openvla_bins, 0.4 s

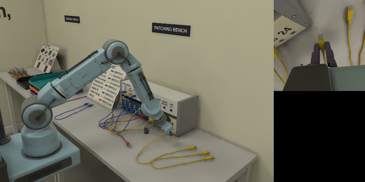R 167 214 1297, 52 71 47, 38 31 -87, 14. Base. Camera 1446, 0 -94 -33

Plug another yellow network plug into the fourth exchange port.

112 121 163 129 79 110 28 128 128 128
